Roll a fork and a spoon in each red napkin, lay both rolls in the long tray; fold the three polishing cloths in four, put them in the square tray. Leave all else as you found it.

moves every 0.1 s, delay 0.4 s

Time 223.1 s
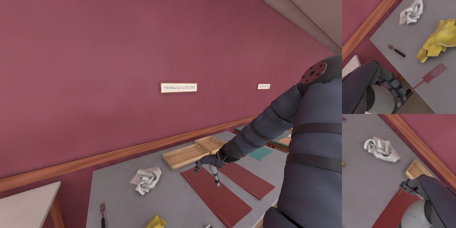C514 R541608367500600500435500576096t515488623i521606624m504606625r487607622l472604602e571499303 L435625283500600500520500402000t515458622i520449624m504444626r488452621l473448609e383609212 E459514

L514511507500504499500
L509508505500502499500
L504504502500501500500
hold
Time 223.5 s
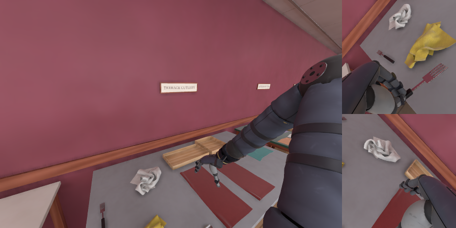C514 R541608367500600500435500576096t515488623i521606624m504606625r487607622l472604602e571499303 L444632287500600500512500401000t515458622i520449624m504444626r488452621l473448609e387613217 E459514

L500499500
hold
hold
hold
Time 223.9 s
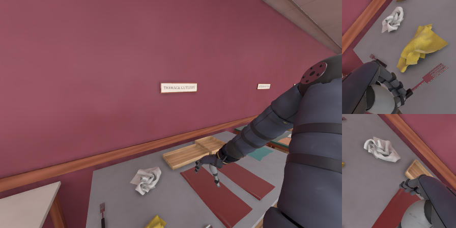C514 R541608367500600500435500576096t515488623i521606624m504606625r487607622l472604602e571499303 L448636290500600500508500400000t515458622i520449624m504444626r488452621l473448609e389615219 E459514

R500500500
R499501502501500500500
R499502505502500500500
R498504508504499500500
R497506511505499500500 L500500500
R496507513506499500500
R494508515507499499500
